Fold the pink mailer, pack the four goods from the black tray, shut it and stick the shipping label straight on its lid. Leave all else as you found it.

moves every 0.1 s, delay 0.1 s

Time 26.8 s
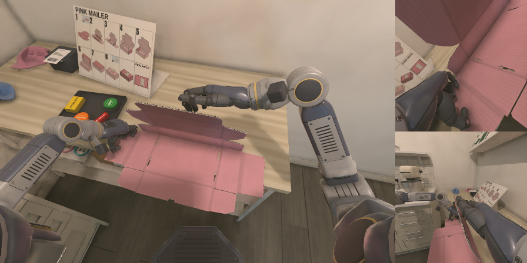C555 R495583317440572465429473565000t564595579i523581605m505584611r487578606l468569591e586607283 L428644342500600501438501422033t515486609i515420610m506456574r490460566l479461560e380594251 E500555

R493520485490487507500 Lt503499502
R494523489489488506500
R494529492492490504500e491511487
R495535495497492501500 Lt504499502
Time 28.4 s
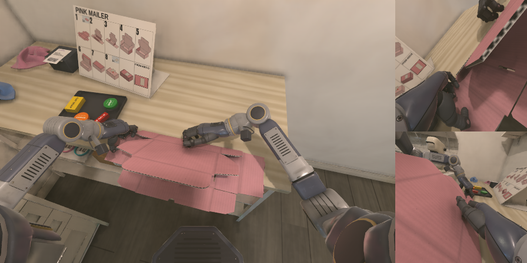C555 R496635327458582462411471536000t564595579i523581604m505585609r487578606l468569591e577617275 L428644342500600502437501422033t515486609i515420610m506456574r490460566l479461560e380594251 E500555

hold
R499505499m499499503
hold
Ri499499501m500498503
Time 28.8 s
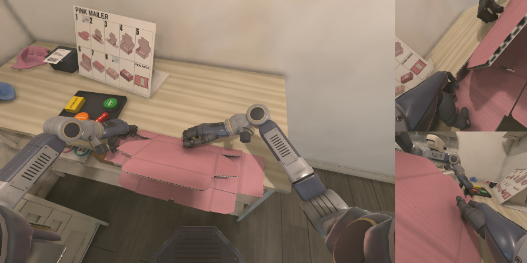C555 R496635327459583463411472536000t564595579i523581604m504585610r487578606l468569591e576617274 L428644342500600502437501422033t515486609i515420610m506456574r490460566l479461560e380594251 E500555

hold
Rm500498503
Ri500500501 Li498496503
hold
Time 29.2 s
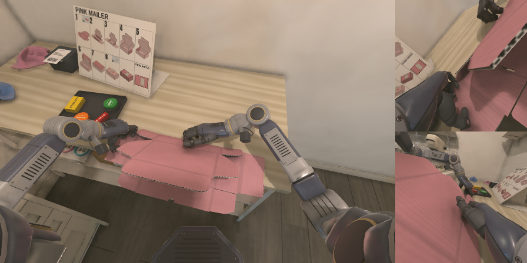C555 R496635327459583463411472536000t564595579i523580605m505584611r487578606l468569591e576617274 L428644342500600502437501422033t515486609i515420610m506456574r490460566l479461560e380594251 E500555

Ri501500500
hold
Ri500500499
Li498495502
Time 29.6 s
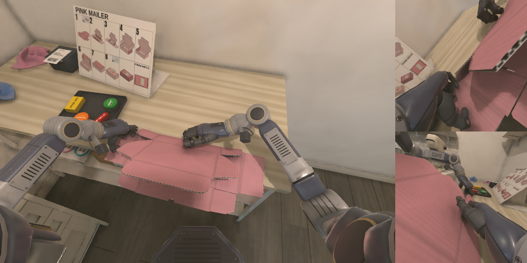C555 R496635327459583463411472536000t564595579i523580605m505584611r487578606l468569591e576617274 L428644342500600502437501422033t515487609i515420611m506456574r490460566l479461560e380594251 E500555

hold
hold
hold
hold
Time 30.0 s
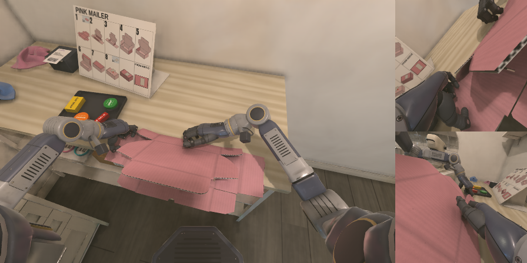C555 R496636327459583463411472536000t564595579i523580605m505584611r487578606l468569591e576617274 L428644342500600502437501422033t515487609i515420611m506456574r490460566l479461560e380594251 E500555

Lt504500502
hold
hold
hold
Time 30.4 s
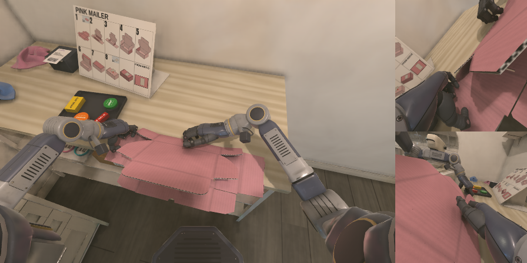C555 R496636327459583463411472536000t564595579i523580605m505584611r487578606l468569591e576617274 L428644342500600502437501422033t515487609i515420610m506456574r490460566l479461560e380594251 E500555

hold
hold
hold
hold
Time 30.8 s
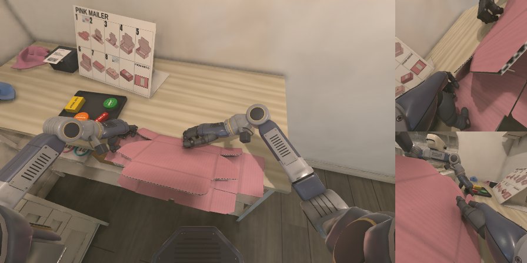C555 R496636327459583463411472536000t564595579i523580605m505584611r487578606l468569591e576617274 L428644342500600502437501422033t515487609i515420610m506456574r490460566l479461560e380594251 E500555

hold
hold
Lt504501502i498495501
hold
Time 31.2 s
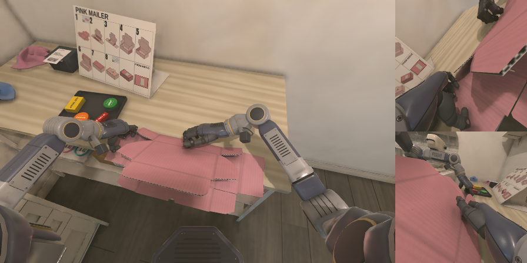C555 R496636327459583463411472536000t564595579i523580605m505584611r487578606l468569591e576617274 L428644342500600502437501422033t515487609i515420610m506456574r490460566l479461560e380594251 E500555

hold
R499503498 Li498495502
hold
Rm500499501
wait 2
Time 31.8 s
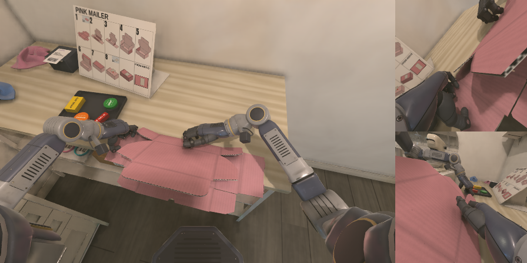C555 R496636327459583463411472536000t564595579i523580605m505584611r487578606l468569591e576617274 L428644342500600502437501422034t515486609i515419610m506456574r490460566l479461560e380594251 E500555

hold
Li498495503
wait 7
Rm499499501
hold
Lt504500503
hold
hold
hold
Rm500499502
hold
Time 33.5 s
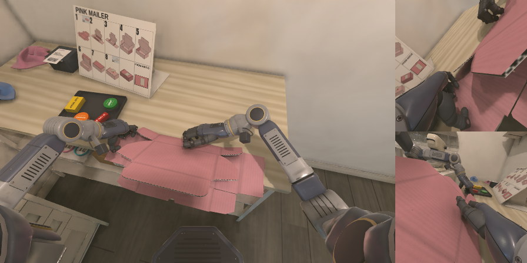C555 R496636327459583463411472535000t564595579i523580605m505584611r487578606l468569591e576617274 L428644342500600502437501422033t515486609i515420610m506456574r490460566l479461560e380594251 E500555

hold
hold
Rm500499502
hold
hold
Li498494503
Rm500499502
hold
hold
Lt504501502
hold
Rm500500501
hold
hold
hold
Rm500499501
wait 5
Rm500499502
hold
hold
Li498493502
hold
hold
hold
hold
Rm499499501
R499502499
R503496501493500502500
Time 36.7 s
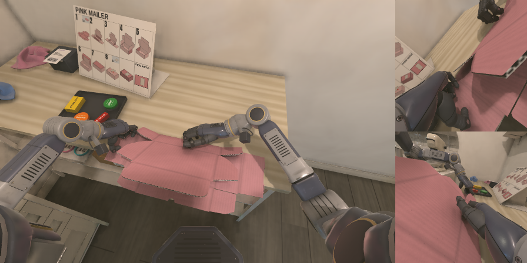C555 R496636327459583463411472536000t564595579i523580605m505584611r487578606l468569591e576617274 L428644342500600502437501422033t515486609i515420610m506456574r490460566l479461560e380594251 E500555

R508489504486501504500
R511484506483501505500
R513482506483501505500
R521482507486501504500m501499500
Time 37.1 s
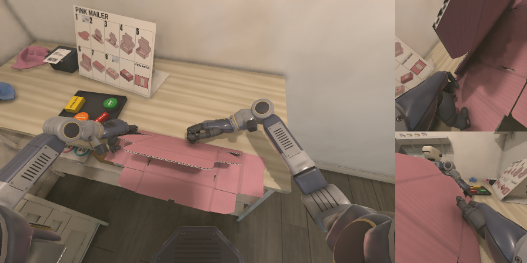C555 R499630328454572448413474542000t564595579i523580605m504584612r487578606l468569591e577616277 L428644342500600502437501422033t515486609i515420610m506456574r490460566l479461560e380594251 E500555

R531484507490500503500e512491506
R538486508492500502500e515489506
R539487509494499500500m500501499
R540490509496498499500
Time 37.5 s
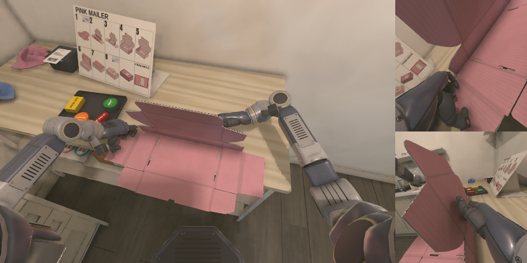C555 R513623331451562439414477546000t564595579i523580605m505583612r487578606l468569591e582612280 L428644342500600502437501422033t515486609i515419610m506456574r490460566l479461560e380594251 E500555

R540493508498496497500
R539494509499496497500
R539494510500496497500 Li498494503
R540496507504496495500e516481508
